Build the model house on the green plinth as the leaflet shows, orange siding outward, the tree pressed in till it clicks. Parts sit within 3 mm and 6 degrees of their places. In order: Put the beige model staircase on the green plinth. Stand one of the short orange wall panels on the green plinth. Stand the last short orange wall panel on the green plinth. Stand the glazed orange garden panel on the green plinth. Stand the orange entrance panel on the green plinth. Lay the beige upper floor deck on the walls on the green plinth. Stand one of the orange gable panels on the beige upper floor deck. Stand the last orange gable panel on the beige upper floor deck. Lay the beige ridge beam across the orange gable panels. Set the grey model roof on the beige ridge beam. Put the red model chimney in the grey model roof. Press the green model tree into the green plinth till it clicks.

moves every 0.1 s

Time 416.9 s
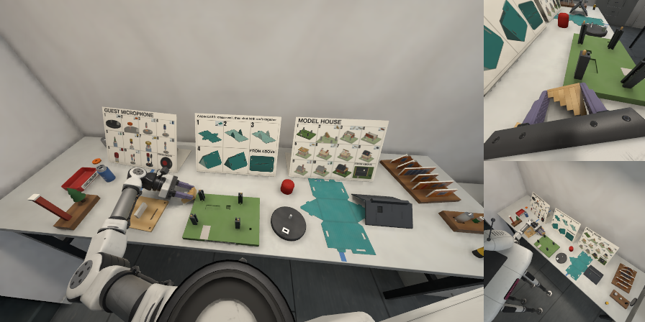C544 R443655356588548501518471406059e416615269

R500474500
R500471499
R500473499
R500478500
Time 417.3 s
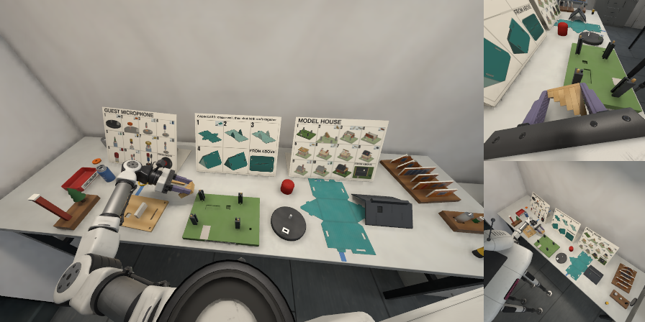C544 R443643356587549502518471406059e414611267

R500487500
R500495500
hold
hold
hold
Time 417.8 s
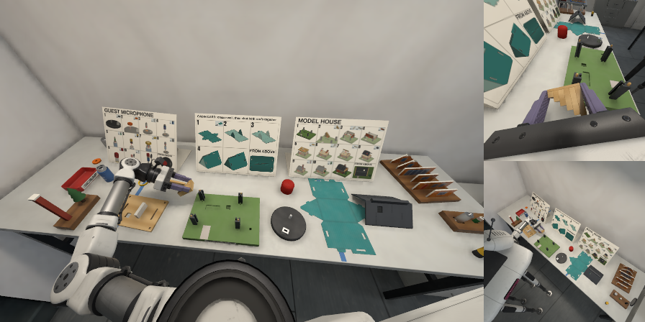C544 R443641356588548502518471406059e414610267

R501501501499501504500e497491504
R501503502498503508500
R501504503497505513500
R501505503496506515500
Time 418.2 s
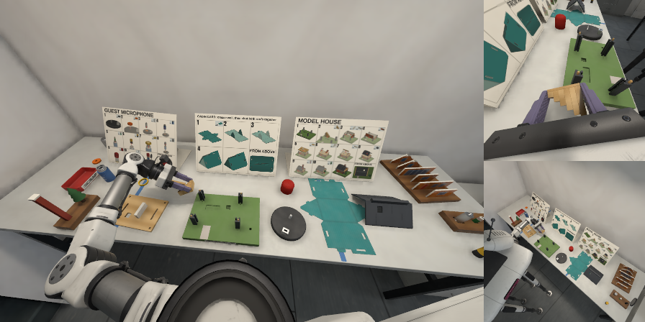C544 R443642357581559496517470406059e413605270

R502505504495507517500
R502505504496507518500
R501505504496507519500
R500505504497507519500
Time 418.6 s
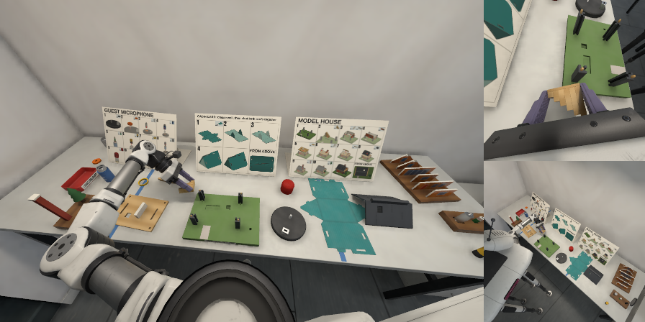C544 R444645358563576484515468406059e412597276

R501505505497508519500
R501505505498508519500
R500504505499507519500
R499504505499507519500
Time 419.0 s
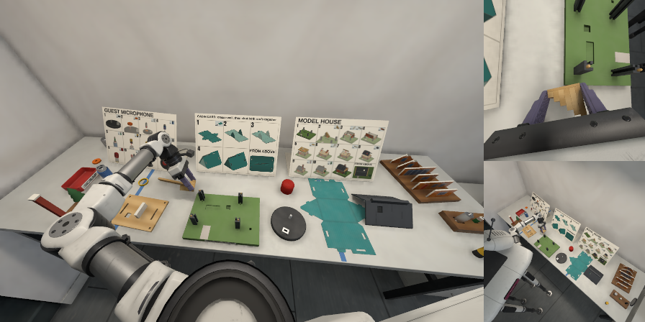C544 R444646360542588477514469406059e414588283

R500503505499507519500
R501503506500508519500
R500503506501508519500
R499503506501507519500
